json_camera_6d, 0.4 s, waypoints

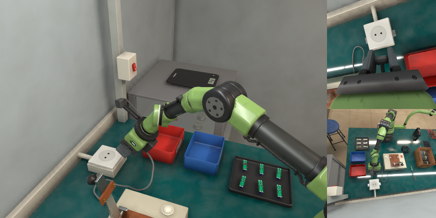R -107 110 773, -57 53 63, 42 -48 77, 31. Camera 602, 2 -85 -53
{"arm": {"position": [-0.107, 0.110, 0.773], "rotation": [-0.708, -0.704, -0.051, 0.419, -0.477, 0.772], "gripper": 0.031}}

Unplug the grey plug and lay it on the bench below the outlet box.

{"arm": {"position": [-0.073, 0.141, 0.777], "rotation": [-0.805, -0.553, 0.216, 0.507, -0.450, 0.736], "gripper": 0.000}}
